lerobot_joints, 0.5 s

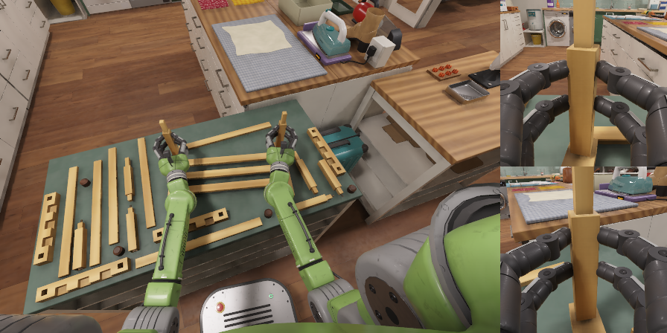R joints -9 -16 16 92 87 31 -13, 614 -226 122, 95 -30 0, -30 -95 0, 18, tips 19 -16 146, 18 18 146, -18 18 146, -18 -16 146. L joints -11 -15 25 81 86 22 -7, 650 170 123, 99 14 0, 14 -99 0, 18, tips 19 16 146, 18 -19 146, -18 -18 146, -18 16 146. Torso joints 692. Base. Camera 103 -13 726, 54 -10 -84, -19 -98 0
{"right_j1.pos": -9.0, "right_j2.pos": -15.9, "right_j3.pos": 16.0, "right_j4.pos": 92.1, "right_j5.pos": 86.6, "right_j6.pos": 30.6, "right_j7.pos": -12.6, "right_grip.pos": 14, "right_thumb_x.pos": 18.7, "right_thumb_y.pos": -15.8, "right_thumb_z.pos": 146.1, "right_index_x.pos": 18.4, "right_index_y.pos": 18.5, "right_index_z.pos": 146.0, "right_middle_x.pos": -18.4, "right_middle_y.pos": 18.0, "right_middle_z.pos": 145.8, "right_ring_x.pos": -18.4, "right_ring_y.pos": -16.4, "right_ring_z.pos": 146.2, "left_j1.pos": -11.1, "left_j2.pos": -15.1, "left_j3.pos": 24.6, "left_j4.pos": 81.2, "left_j5.pos": 85.7, "left_j6.pos": 22.1, "left_j7.pos": -7.2, "left_grip.pos": 14, "left_thumb_x.pos": 18.9, "left_thumb_y.pos": 15.7, "left_thumb_z.pos": 146.2, "left_index_x.pos": 18.4, "left_index_y.pos": -18.6, "left_index_z.pos": 146.4, "left_middle_x.pos": -18.4, "left_middle_y.pos": -18.0, "left_middle_z.pos": 146.4, "left_ring_x.pos": -18.4, "left_ring_y.pos": 16.3, "left_ring_z.pos": 145.8, "t1.pos": 692.1, "forward.pos": 0.0, "left.pos": 0.0, "turn_left.pos": 0.0}

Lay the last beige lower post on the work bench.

{"right_j1.pos": -8.0, "right_j2.pos": -20.2, "right_j3.pos": 23.1, "right_j4.pos": 94.0, "right_j5.pos": 97.9, "right_j6.pos": 29.0, "right_j7.pos": -24.1, "right_grip.pos": 3, "right_thumb_x.pos": 18.7, "right_thumb_y.pos": 8.1, "right_thumb_z.pos": 134.7, "right_index_x.pos": 18.4, "right_index_y.pos": -14.8, "right_index_z.pos": 128.6, "right_middle_x.pos": -18.4, "right_middle_y.pos": -15.1, "right_middle_z.pos": 128.4, "right_ring_x.pos": -18.4, "right_ring_y.pos": 16.2, "right_ring_z.pos": 128.3, "left_j1.pos": -10.2, "left_j2.pos": -21.2, "left_j3.pos": 36.0, "left_j4.pos": 79.3, "left_j5.pos": 97.9, "left_j6.pos": 20.1, "left_j7.pos": -18.7, "left_grip.pos": 3, "left_thumb_x.pos": 18.8, "left_thumb_y.pos": -9.2, "left_thumb_z.pos": 133.8, "left_index_x.pos": 18.4, "left_index_y.pos": 16.8, "left_index_z.pos": 127.8, "left_middle_x.pos": -18.4, "left_middle_y.pos": 16.4, "left_middle_z.pos": 128.0, "left_ring_x.pos": -18.4, "left_ring_y.pos": -16.5, "left_ring_z.pos": 128.4, "t1.pos": 692.2, "forward.pos": 0.0, "left.pos": -0.2, "turn_left.pos": 0.0}
